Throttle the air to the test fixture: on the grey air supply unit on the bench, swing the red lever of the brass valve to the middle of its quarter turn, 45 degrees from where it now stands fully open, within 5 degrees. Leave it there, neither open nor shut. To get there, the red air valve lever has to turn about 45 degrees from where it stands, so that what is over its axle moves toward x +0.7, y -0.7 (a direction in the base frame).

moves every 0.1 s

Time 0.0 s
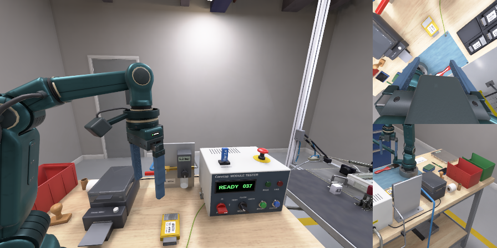C513 R482552314500600500576501435080

hold
R500504506504502502500
R499511515509504505496
R499517522514506507500
R500519526517507508500
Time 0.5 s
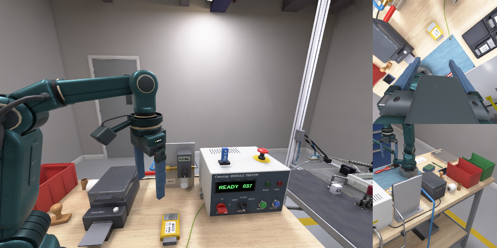C513 R482555318494599510573511432076

R500519527518508509500
R499519527518508509496
R498519527518508509500
R497518526519508509500
R497517525519508509500
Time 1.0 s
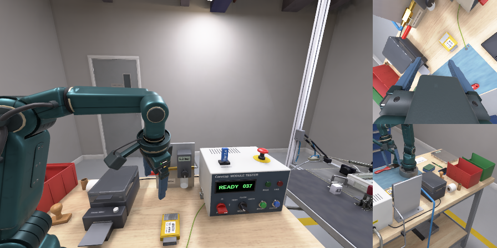C513 R481563329484592536562537431072

R498516525519508509496
R497516525518508509500
R496516525518508509500
R495515524518508509500
R494514522518508509496
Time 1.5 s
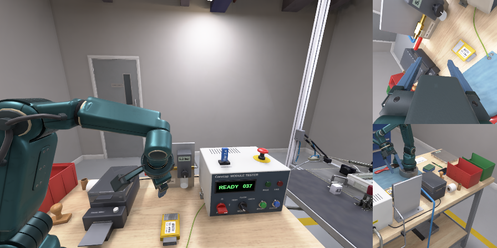C513 R479570338479577560548562438064

R493513521518508509500
R493512521518508509500
R492511521518508509500
R492511520518508509496
R492511519518508509500
